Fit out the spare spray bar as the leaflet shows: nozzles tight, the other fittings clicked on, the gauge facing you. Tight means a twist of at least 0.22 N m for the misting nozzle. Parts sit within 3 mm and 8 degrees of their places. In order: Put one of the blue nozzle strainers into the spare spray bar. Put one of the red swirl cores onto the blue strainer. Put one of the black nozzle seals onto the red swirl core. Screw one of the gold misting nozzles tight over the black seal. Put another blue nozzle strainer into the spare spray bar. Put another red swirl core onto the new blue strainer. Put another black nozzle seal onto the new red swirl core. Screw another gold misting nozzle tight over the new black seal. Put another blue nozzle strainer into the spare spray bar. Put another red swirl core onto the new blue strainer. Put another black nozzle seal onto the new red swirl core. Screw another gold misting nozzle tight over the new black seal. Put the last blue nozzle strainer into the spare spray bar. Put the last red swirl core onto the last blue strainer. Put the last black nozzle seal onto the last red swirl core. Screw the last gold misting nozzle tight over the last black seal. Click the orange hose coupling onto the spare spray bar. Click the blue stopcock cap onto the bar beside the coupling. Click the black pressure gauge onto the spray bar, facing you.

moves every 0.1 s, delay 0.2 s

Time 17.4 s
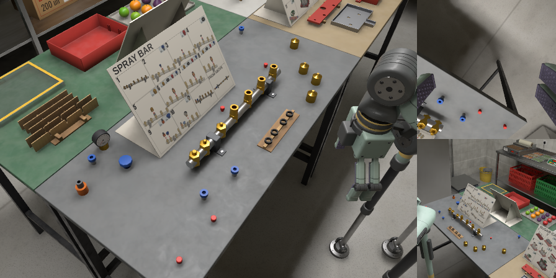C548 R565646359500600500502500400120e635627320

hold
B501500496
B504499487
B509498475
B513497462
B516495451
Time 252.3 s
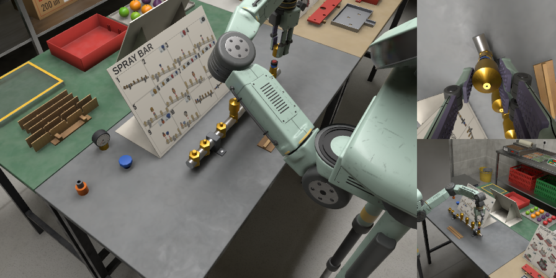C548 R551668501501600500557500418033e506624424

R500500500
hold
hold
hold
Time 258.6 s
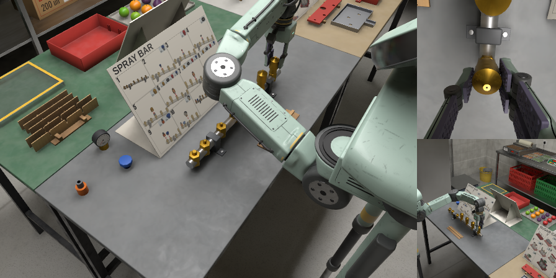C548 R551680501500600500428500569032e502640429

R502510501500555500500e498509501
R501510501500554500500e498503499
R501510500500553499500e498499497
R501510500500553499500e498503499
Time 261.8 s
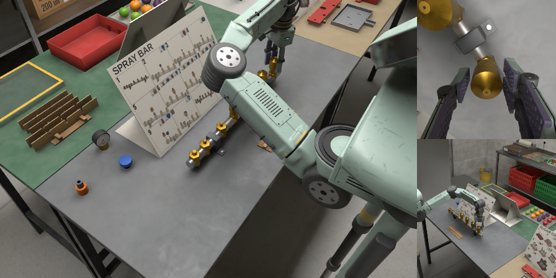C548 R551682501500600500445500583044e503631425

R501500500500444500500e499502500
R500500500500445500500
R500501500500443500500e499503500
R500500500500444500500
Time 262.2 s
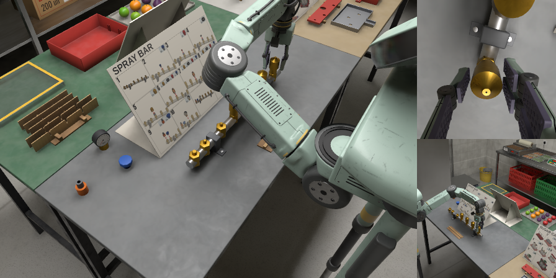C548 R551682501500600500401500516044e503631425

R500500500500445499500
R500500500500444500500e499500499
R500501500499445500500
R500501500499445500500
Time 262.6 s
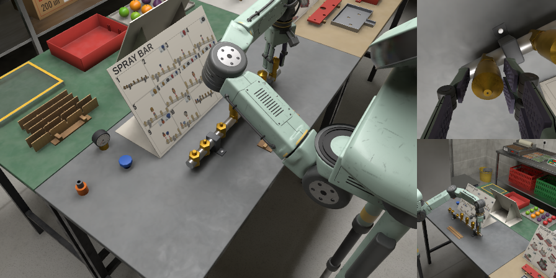C548 R551682501501600500422501437044e503630425

R500500500500444500500e499503500
R500500500500445500500
R499501501500443500500
R499499501500447500500
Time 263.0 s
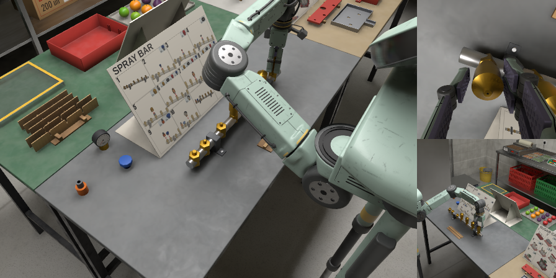C548 R551683501501600500493500400044e503631425

R500499500500467500500
R500500500500487500500
hold
R500500500500501500487
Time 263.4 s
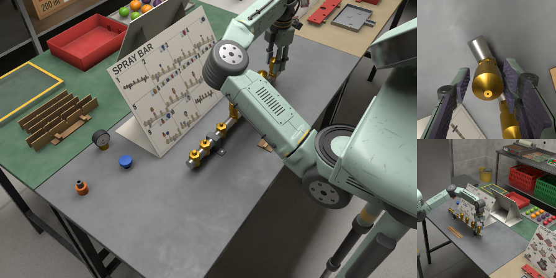C548 R551682501500600500551500414044e503628424

hold
hold
hold
hold
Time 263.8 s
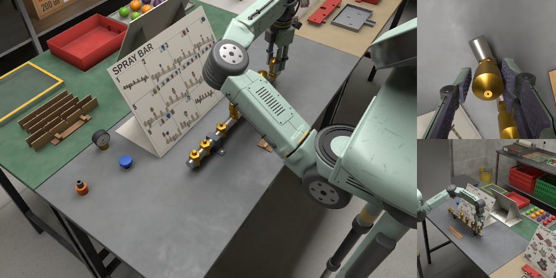C548 R551683501501600500551499414033e503628424

hold
R499500501500523500497e499503501
R499501501501546500500
R499501501501555500500e496513503
R499501501501556500500
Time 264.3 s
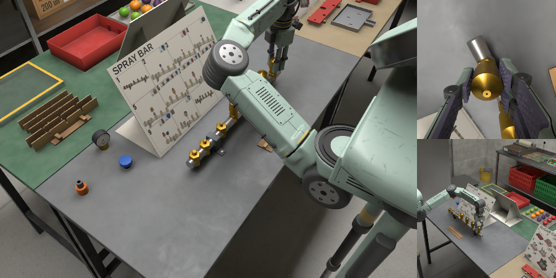C548 R551683501501600500531499405033e503630425

R500500501500557500500e498512504
R500500501501556500500
R500500501501557500500e498511503
R500500501501557500500
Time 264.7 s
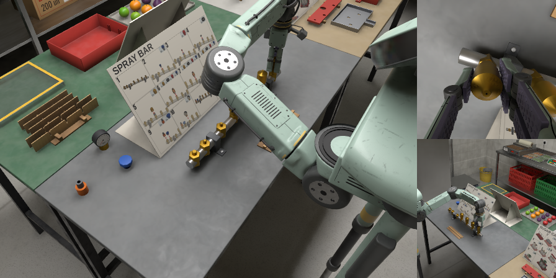C548 R551683501501600499452500412033e502636426

R500500502501556500500e499510503
R500500502501556500500
R500500502501557500500e500509504
R501500501501558500500
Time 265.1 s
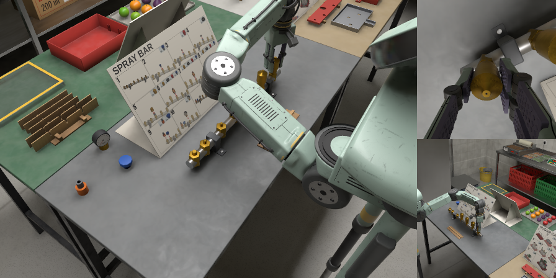C548 R551683501500600500403500475033e501640428

R501500501501556500500e500500500
R501500501501556499500e501493499
R501500501501556499500
R501500501501558500500e500505502
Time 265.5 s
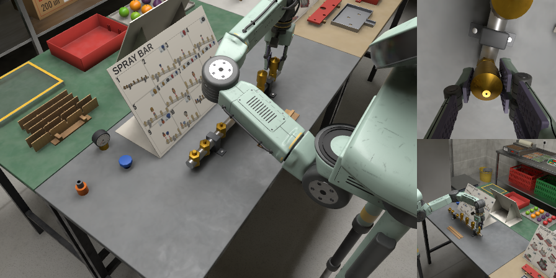C548 R551683501500600500416500555033e501641428

R501500501500558500500e500499499
R500500501500557500500e500493497
R500500501501556499500
R500500501501557499500e499507502
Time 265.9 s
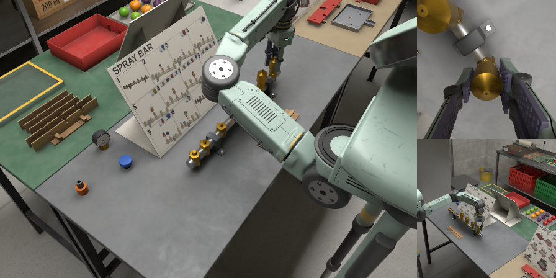C548 R551683501500600500484500599033e501641428

R500500501500556500500e500498499
R500500500501556500500e500494498
R500500500501556500500e499500499
R500500500500556500500
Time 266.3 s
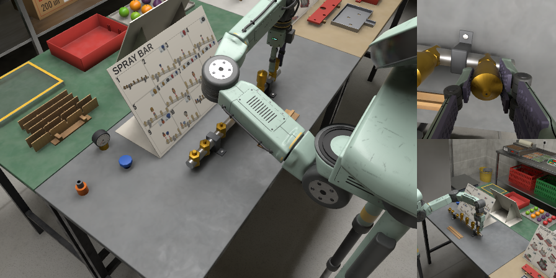C548 R551683501500600500563500578033e501641428

R500501500500555500500e500505502
R500501501500556500500e500494497
R500501501501556500500e500495498
R500501501500552500510
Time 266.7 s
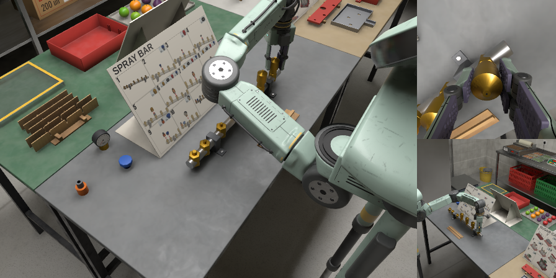C548 R551683501500600500600500507033e501641428

R500501501500532500500
R500501500500512500500
hold
R500499500500496500500
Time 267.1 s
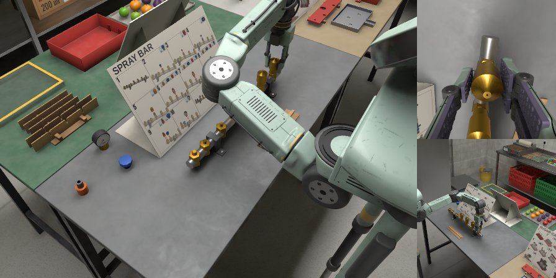C548 R551683501500600500586500449042e501643429

R500499500500477500500e500493498
R500499500500456500500
R499499500500445500500e500490496
R499500500500445500500
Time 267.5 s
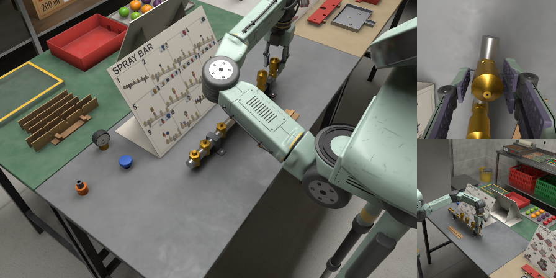C548 R551683501500600500595500470043e501641428

R499500499500444500500e501488496
R500501499499444500500
R500500500500444499500e501488496
R500500500500443500500
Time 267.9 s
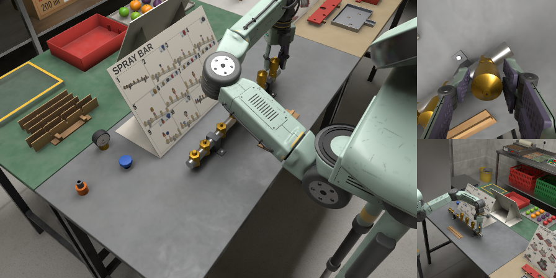C548 R551683501500600500587500549043e501637427

R500499499500445500500e502487496
R501500500500445500500e503486496
R500500500500444499500
R500501500499444499500e500501500
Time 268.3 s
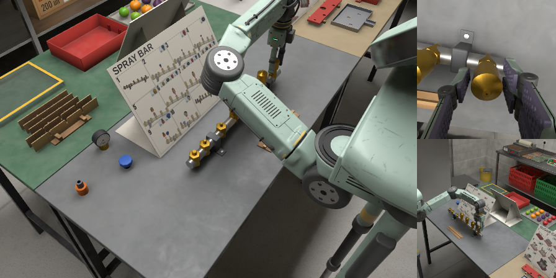C548 R551683501500600500522500597043e502631425

R500501500499443500500
R501501501500444500500e500502501
R501499500500444500500
R500500500499444500500
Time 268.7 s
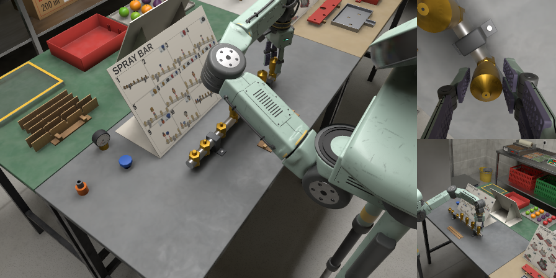C548 R551683501500600500443500582043e502631425

R500500500499444500500e500503502
R500500500500444500500
R500500500500444500500
R501499500500445500500e500503501
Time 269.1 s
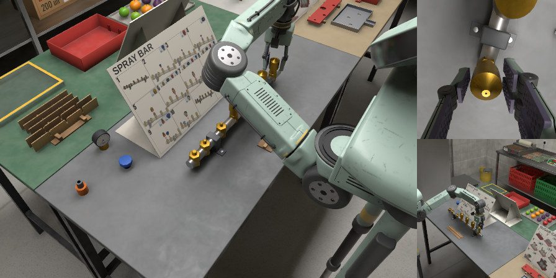C548 R551683501501600500401501513043e502631425

R501499500500445500500
R500500501500444500500
R499500500499443500500e500500501
R500500500500445500500
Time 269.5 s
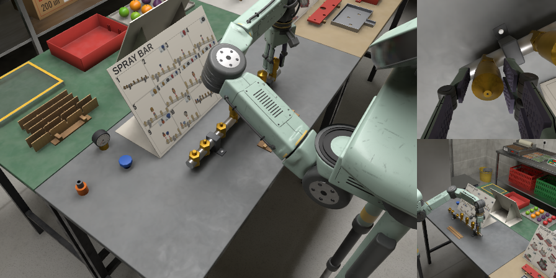C548 R551683501500600500423500436043e503630425

R500501500500444500500e499502500
R500500500500443500500
R500500500500445500500
R499500500500448500500
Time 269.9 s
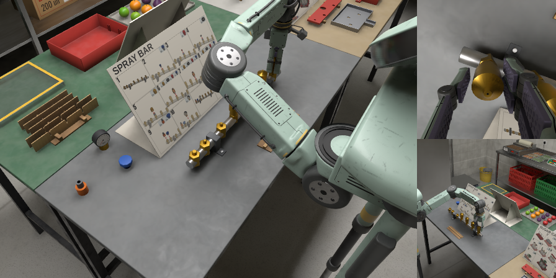C548 R551683501500600500495500400043e503631425

R499500500500467500500
hold
hold
R501500500500500499487
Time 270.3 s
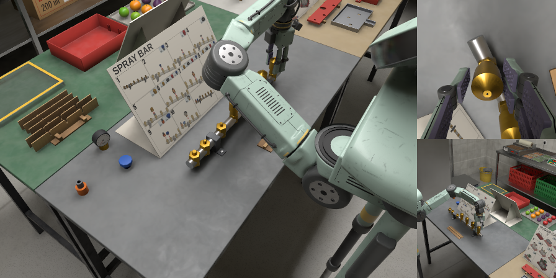C548 R551683501500600500552500415043e503628424

hold
hold
hold
hold
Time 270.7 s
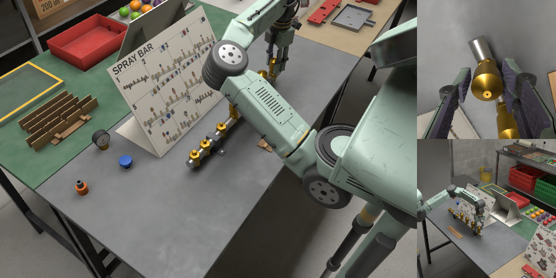C548 R551683501501600500553499415034e503629424

hold
R499500500500523501500
R499499500500546501500e497511503
R500500500500557500500
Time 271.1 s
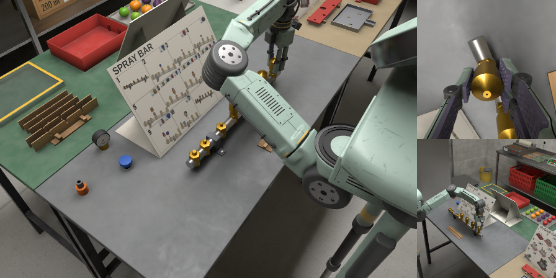C548 R551683501501600500550500413033e503630425

R500500500500556499500e497512503
R500500501500555500500
R500500501501555500500e498511503
R500500500501556500500
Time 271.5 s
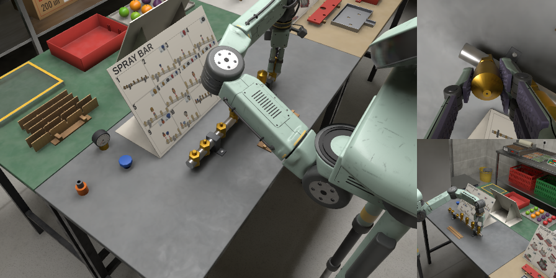C548 R551683501501600500471500404033e502635426

R500500500500556500500e498510502
R500500500500556500500
R501500500500557500500e499509502
R501500500501555500500
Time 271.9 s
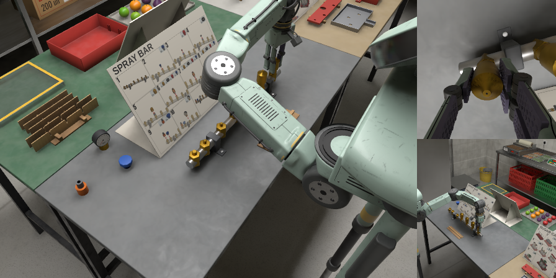C548 R551683501500600500410500457033e501640428

R501500501500556500500e500504501
R501500500500557500500e501494499
R501500500500557500500e500496498
R500500500501557499500
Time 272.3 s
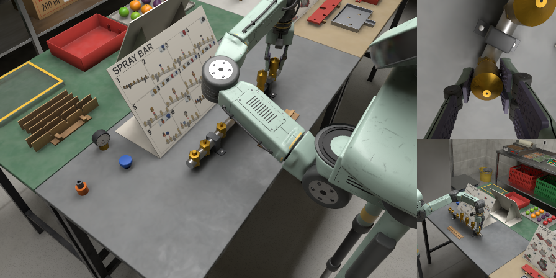C548 R551683501500600500407500537033e501641428

R500500500501556499500e498506500
R500500500500556500500e500492497
R500500500500556501500
R500500501501555500500e500505502
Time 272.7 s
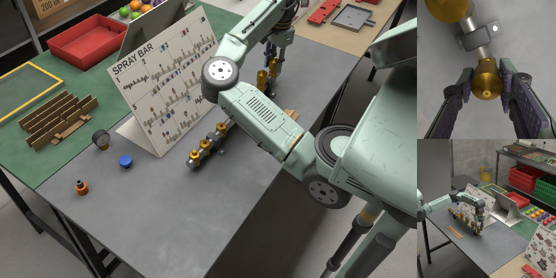C548 R551683501501600500466500594033e501641428

R500500501501556499500e499503500
R500500501501556500500e500494498
R500500501501556500500e501496500
R500500501501555500500
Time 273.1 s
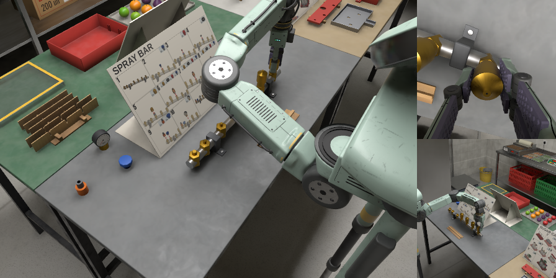C548 R551683501501600500546500589033e501641428

R500500502501556500500e501507504
R500500502501557500500e501496500
R500500502501556500500e500494498
R500500501501556500500e500502501
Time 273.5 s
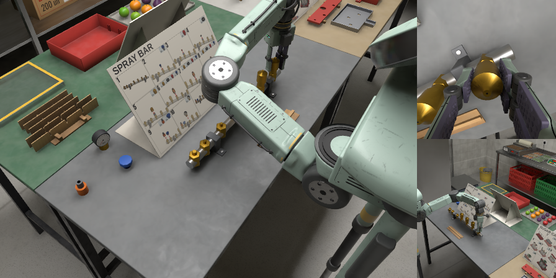C548 R551683501500600500596500527033e501642428

R500500501500553499510e500506502
R501500501500534499500
hold
R500500500
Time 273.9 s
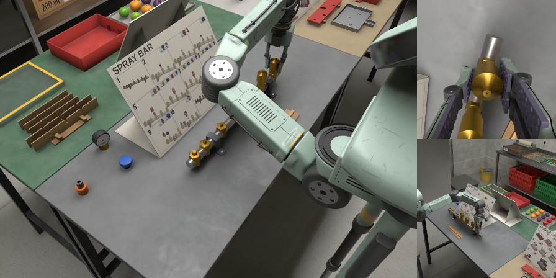C548 R551683501501600499588499452035e501643429

R499500500500496500500
R500500500500477500500
R500500500500456500500e500493498
R500500500500446500500
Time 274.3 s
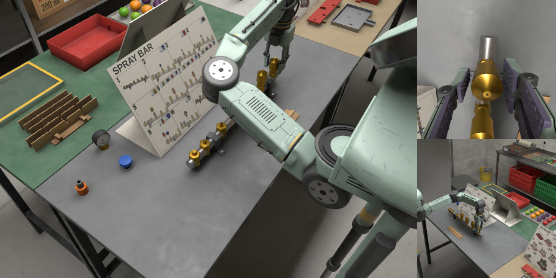C548 R551683501501600500588499453043e501643429

R500500499500445500500e501488497
R500500499499444500500
R500499500499444500500e502488497
R500500500500445500500
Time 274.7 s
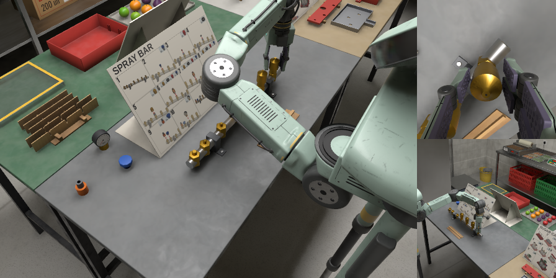C548 R551683501501600500595499530043e501639427

R499500500500444500500e501488496
R500500500500444500500
R500500500499444500500e503487497
R500500500499444500500
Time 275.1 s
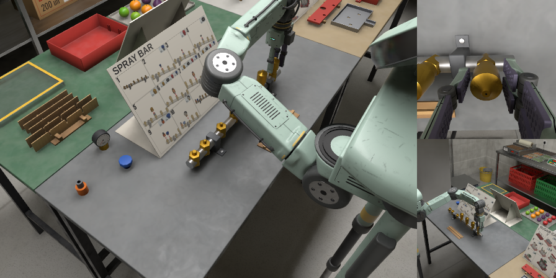C548 R551683501501600500543500590043e502634426

R500499500500444500500
R501500500500444500500e500500499
R501500500500448500500
R500500500500467500500
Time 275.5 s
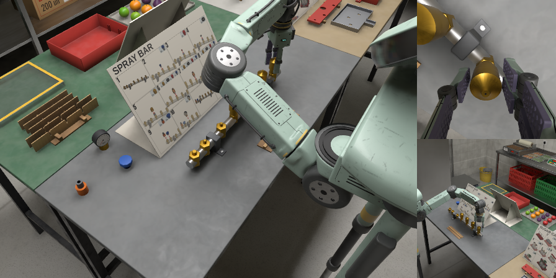C548 R551683501500600500463500593043e503631425

R500499500500488500500
hold
R500500500500500500481
hold
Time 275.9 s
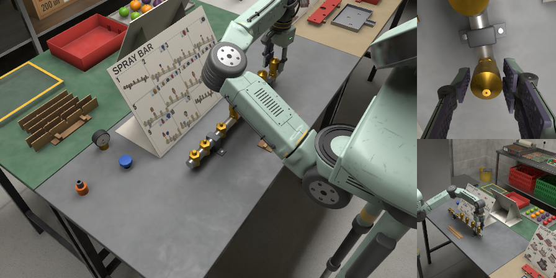C548 R551683501500600500429500571043e503630425

R500500500
hold
hold
hold
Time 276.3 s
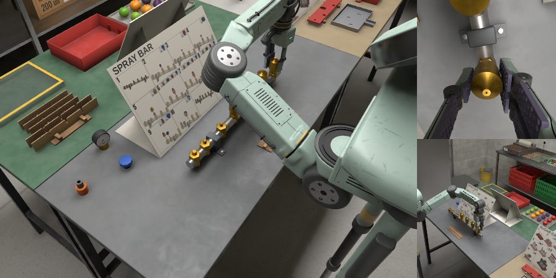C548 R551683501500600500429500571033e503630425

hold
hold
R500500500500504500500
R500500500500522500500e499504501
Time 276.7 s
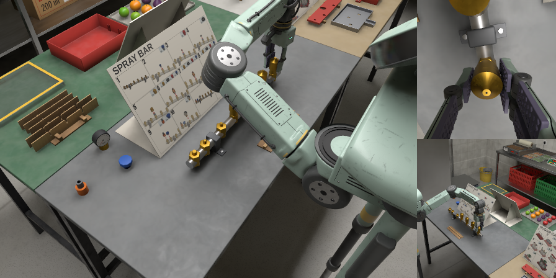C548 R551683501500600500429500571032e503630425

R500500500500541500500
R500500500500551500500e497511503
R500500500500552500500
R500500500500553500500e498510503
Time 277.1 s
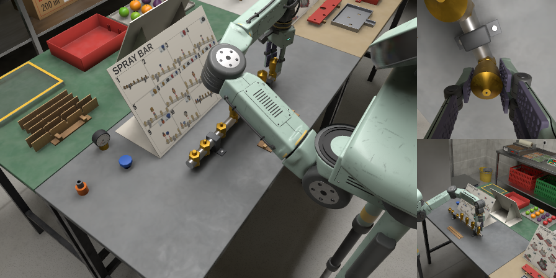C548 R551683501500600500463500593032e502634426

R499500500500553500500
R499500500500553500500e498510502
R499500500501553500500
R500500500501552500500e499509502
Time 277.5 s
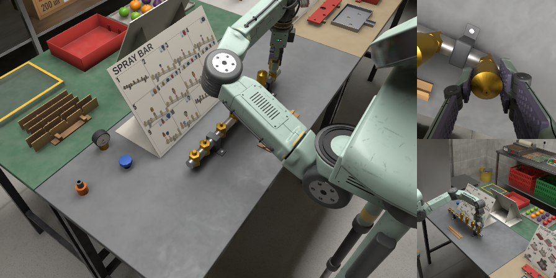C548 R551683501500600500539500592032e501638427

R500500501501551500500
R500500501500540499500e499506501
R500500501500529499500
R499500501501524500500
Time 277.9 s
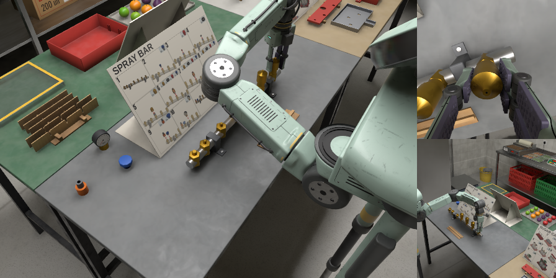C548 R551683501500600500591500541032e501642428

R499500501501523500500
R500500501501523500500e500503501
R501500501501522500500
R501500501500514499500
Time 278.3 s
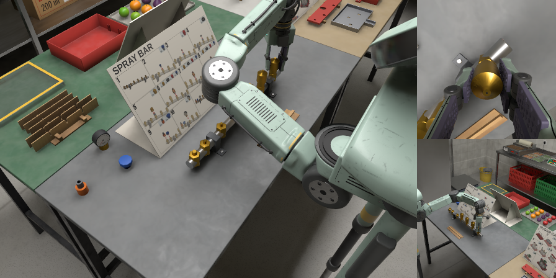C548 R551683501500600500600500507033e501644429

hold
hold
R500500501501509499500
R500500501501516499500e500501501
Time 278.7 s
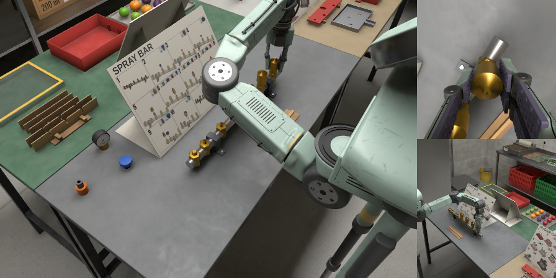C548 R551683501500600500600500491032e501644429

R500500501500513499500
hold
hold
R500500500500509499500
